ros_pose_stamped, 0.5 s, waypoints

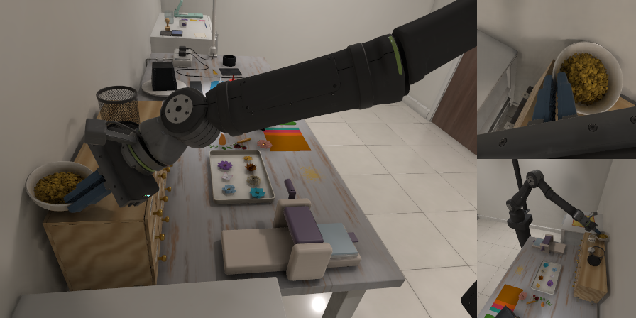R 180 823 234, -9 80 -60, 71 47 52, 6. Camera -201 647 579, 81 -15 -57, -13 -99 8
pose: {position: {x: 0.1802, y: 0.8229, z: 0.2338}, orientation: {x: -0.330, y: -0.831, z: -0.396, w: 0.209}}
gripper: {position: 0.0060}

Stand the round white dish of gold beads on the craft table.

pose: {position: {x: 0.1792, y: 0.8198, z: 0.2384}, orientation: {x: -0.330, y: -0.832, z: -0.394, w: 0.209}}
gripper: {position: 0.0000}
